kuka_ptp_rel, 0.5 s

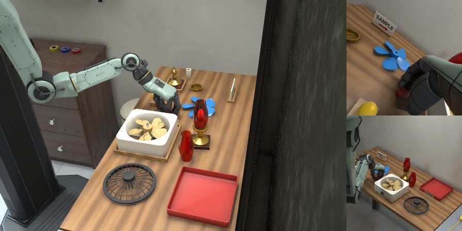R joints -48 4 98 -24 -70 39, 481 344 20, 5 1 -100, 98 18 5, 22, tips 19 35 148, 31 75 150, 8 77 150, -14 52 67. Torso joints 680. Base. Camera 1110 -682 897, -41 69 -60, 88 48 -4

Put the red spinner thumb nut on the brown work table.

PTP_REL {A1 -0.03, A2 0.09, A3 1.77, A4 0.24, A5 -1.69, A6 -0.77}
GRIP(45.5)
SET_thumb({thumb_x 1.0, thumb_y -15.3, thumb_z 0.6})
SET_index({index_x 0.3, index_y 14.2, index_z 0.3})
SET_middle({middle_x 0.0, middle_y 13.4, middle_z -0.2})
SET_ring({ring_x 0.0, ring_y -3.0, ring_z 7.1})
